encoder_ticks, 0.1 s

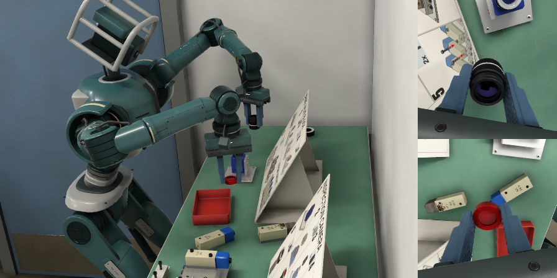R joints 120 58 -105 95 -73 100 -75, 455 -324 1053, 0 0 -100, -93 -36 0, 31. L joints 126 45 -119 111 -68 80 120, 420 199 991, 0 0 -100, -89 45 0, 36. Torso joints 342. Base. Camera 784 -1622 1740, -26 88 -40, 97 24 -9
3417,2713,858,3133,1215,3187,1195,31,3476,2565,695,3309,1273,2959,3416,36,342,0,0,2048

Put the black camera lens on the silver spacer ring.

3415,2714,858,3134,1214,3185,1195,21,3489,2513,696,3366,1293,2912,3665,26,343,0,0,2048
